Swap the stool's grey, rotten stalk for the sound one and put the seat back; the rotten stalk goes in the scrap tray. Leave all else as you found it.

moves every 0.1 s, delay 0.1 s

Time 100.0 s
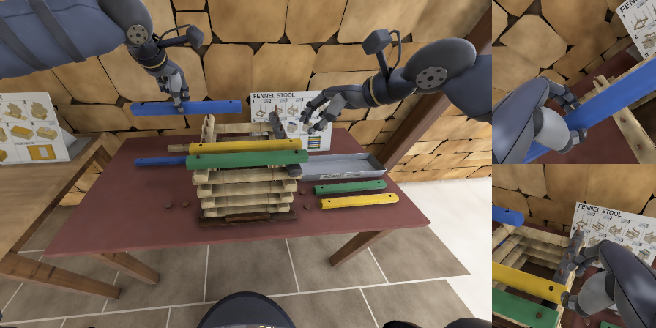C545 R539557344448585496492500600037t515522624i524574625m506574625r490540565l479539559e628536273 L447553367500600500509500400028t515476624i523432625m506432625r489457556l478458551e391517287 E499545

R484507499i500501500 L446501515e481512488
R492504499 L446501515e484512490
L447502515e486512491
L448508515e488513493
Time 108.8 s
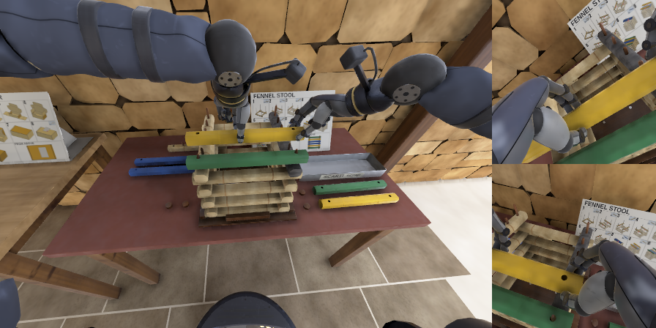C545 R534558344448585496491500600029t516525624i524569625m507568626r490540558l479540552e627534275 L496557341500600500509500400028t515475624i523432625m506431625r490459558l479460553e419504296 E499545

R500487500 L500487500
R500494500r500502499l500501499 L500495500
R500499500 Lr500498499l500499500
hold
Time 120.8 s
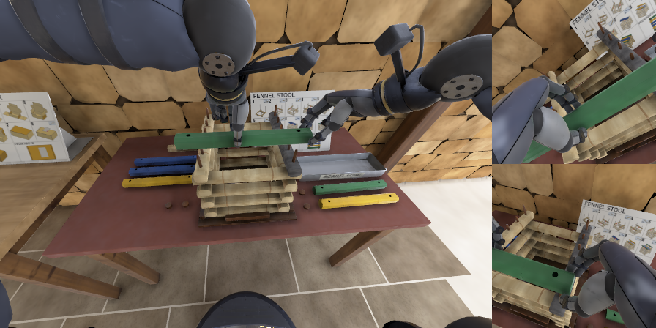C545 R539554332447585496491500600038t515520625i524573626m506573626r490542556l478542551e632536265 L492553329500600500508500400028t515475624i524432625m506432626r490458556l478458551e412501290 E499545

R516499501i500508499r500499507l500499504 L449500510e455516484
R510500500m500503499l500499503 L446500512e455519481
R505501500r500499504l500500503 L445501513e457521479
Rr500500502l500500503 L445502513e460522477
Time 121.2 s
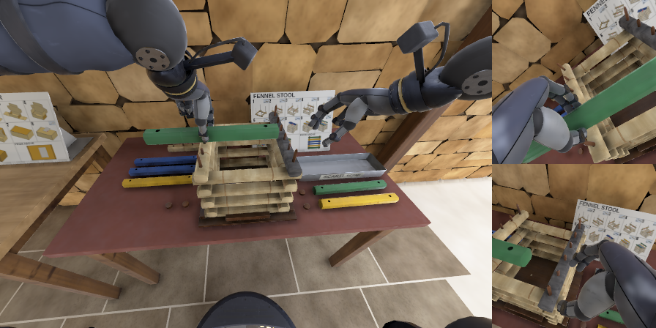C545 R545553332447585496491500600057t515511625i524583625m507583625r490541563l478539556e634538262 L470553334500600500509500400028t515475624i524432625m506432626r490458556l478458551e392509282 E499545

Rr500500502 L446500512e464522476
Rl500500502 L446499511e468522475
Rr500500501l501500501 L445499511e471522474
Rl501500501 L445499512e475522476
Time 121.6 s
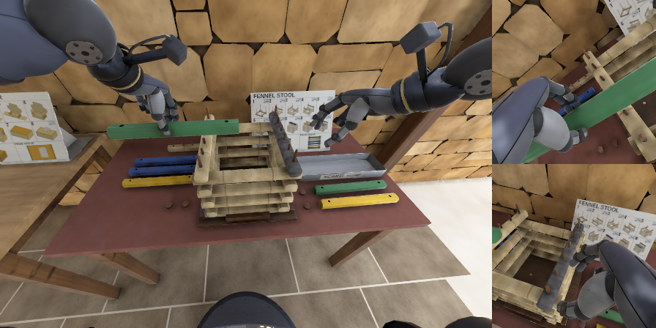C545 R545553332447585496491500600058t515510625i524583625m507583625r490540566l478539559e634538262 L446553339500600500509500400028t515475624i524432625m506432626r490458556l478458551e378519271 E499545

L446501512e479522478
L446504511e482521479
L448511511e484521480
L451519510e486522481
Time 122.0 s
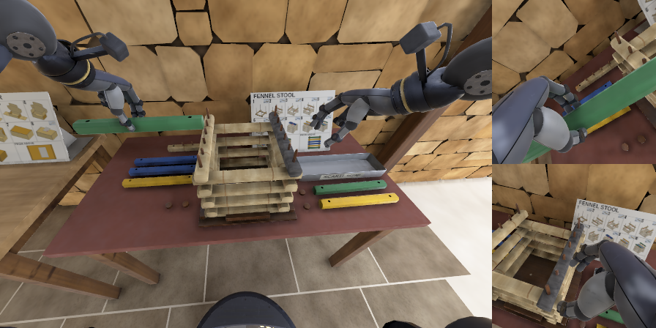C545 R545554332447585496492500600058t515510625i524583625m507583625r490540566l479539559e634538262 L422554344500600500509500400028t515475624i524432625m506432626r490458556l478458551e370529262 E499545

L458531509e488523483
L467541507e490522485
L478549505e492521488
L488553503e494519491
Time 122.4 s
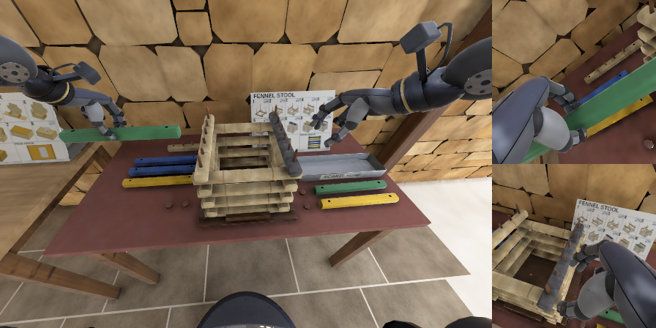C545 R545553332447585496492500600058t515510625i524583625m507583625r490540566l479539559e634538262 L406568347500600500509500400028t515475624i524432625m506432626r490458556l478458551e365538256 E499545

L495555501e496516494
L499556500e497511495
L501556499
L501555499
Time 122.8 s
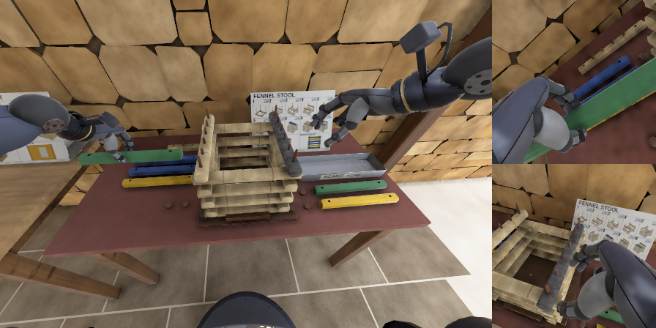C545 R545553332447585496492500600058t515510625i524583625m507583625r490540566l479539559e634538262 L404592348500600500509500400028t515475624i524432625m506432626r490458556l478458551e364544254 E499545

L500556500
L500556501
L500556500
L500554500
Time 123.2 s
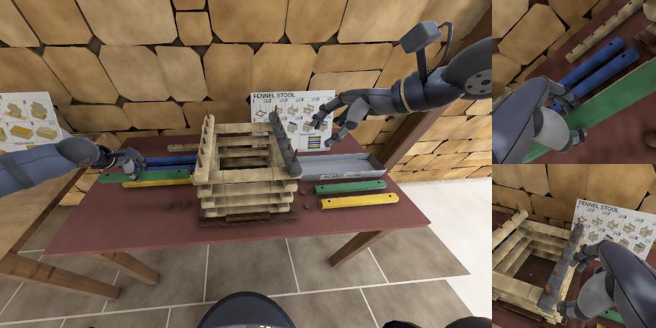C545 R545553332447585496492500600058t515510625i524583625m507583625r490540566l479539559e634538262 L404616348500600499509499400028t515475624i524432625m506432626r490458556l478458551e365549258 E499545

L499545500e505507514
L500534500
L500523500
L500516499t501482496i499509498m500509497r500499499
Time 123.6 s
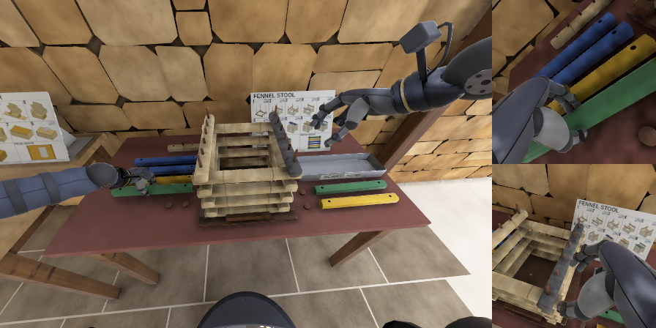C545 R545553332447585496492500600058t515510625i524583625m507583625r490540566l479539559e634538262 L404634348500600500508500400028t515475624i524432625m506432626r490458556l478458551e366552262 E499545

L500508500t500494499i500503499m500503499r500499500
L501504500t500501500i500499500m500499500r500501500
Lt500502500i500498500m500498500r500501500
Lt500502500i500496500m500497500
